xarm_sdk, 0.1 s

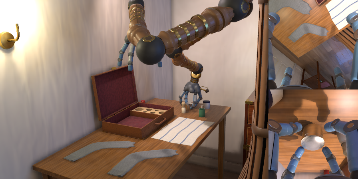R 445 -471 823, 22 -3 -97, 79 60 16, 81, tips 0 -50 179, 50 0 179, 0 50 179, -50 0 179. L 530 255 1251, 0 0 -100, 0 -100 0, 195, tips 0 110 179, 110 0 179, 0 -110 179, -110 0 179. Base. Camera -35 1590 1484, 40 -88 -25, -92 -40 -5
right.set_servo_cartesian([445.1, -470.9, 822.9, 170.6, 9.2, 125.7])
right.set_gripper_position(352)
right.move_thumb(0.0, -50.4, 178.8)
right.move_index(50.0, -0.1, 178.9)
right.move_middle(0.0, 50.1, 178.9)
right.move_ring(-49.6, -0.1, 178.7)
left.set_servo_cartesian([529.9, 254.5, 1250.6, 179.9, 0.1, 0.0])
left.set_gripper_position(850)
left.move_thumb(0.0, 109.8, 178.8)
left.move_index(109.8, 0.0, 178.8)
left.move_middle(0.0, -109.8, 178.8)
left.move_ring(-109.8, 0.0, 178.8)
base.move(0.0, 0.0, 0.0)

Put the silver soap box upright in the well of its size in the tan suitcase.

right.set_servo_cartesian([445.3, -471.0, 822.6, 170.6, 9.2, 125.7])
right.set_gripper_position(312)
right.move_thumb(0.0, -45.4, 178.8)
right.move_index(45.0, -0.1, 178.9)
right.move_middle(0.0, 45.1, 178.9)
right.move_ring(-44.6, -0.1, 178.7)
left.set_servo_cartesian([530.0, 254.2, 1250.7, 179.8, 0.2, 0.0])
base.move(-0.1, -0.1, 0.0)
